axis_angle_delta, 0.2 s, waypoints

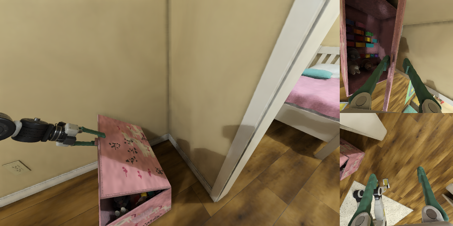R 578 -401 805, 0 0 -100, 0 -100 0, 124. L 641 515 595, 61 -38 -70, 50 -50 71, 42. Camera 327 24 1053, 80 23 -55, 28 -96 0

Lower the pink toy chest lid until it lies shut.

right position: 0.0 0.0 0.0; rotation: -0.92 0.39 -0.08 0.1
left position: -3.8 3.9 -9.0; rotation: -0.46 -0.56 0.69 0.3; gripper: 4.1
